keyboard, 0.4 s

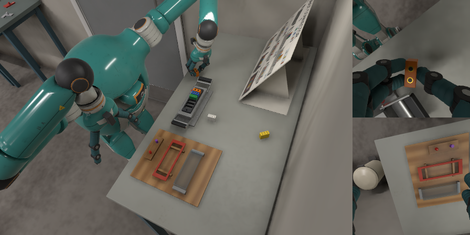R -251 533 356, 0 100 0, 59 0 81, 126, tips 0 -75 146, 12 74 147, -12 74 147. L -25 744 822, -26 95 16, 89 17 41, 9, tips 0 14 145, 12 -13 146, -12 -12 146. Base. Camera 793, -12 79 60, 99 15 0

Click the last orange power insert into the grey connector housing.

L> d8 r25 s16 q3 x9
